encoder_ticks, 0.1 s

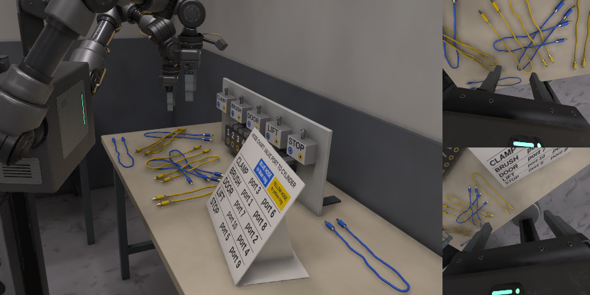R joints 151 -9 -124 83 -49 65 -172, 456 32 398, 0 0 -100, 0 -100 0, 110. L joints -11 128 15 132 -64 28 147, 351 438 238, 0 0 -100, 0 -100 0, 60. Torso joints 674. Base. Camera 542 -1105 687, 0 93 -37, 100 1 3
3770,1943,640,2992,1485,2787,91,110,1929,3507,2220,3547,1319,2367,3722,60,674,0,0,2048

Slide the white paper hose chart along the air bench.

3770,1943,641,2993,1485,2788,92,110,1929,3507,2220,3547,1319,2368,3722,60,674,54,0,2048
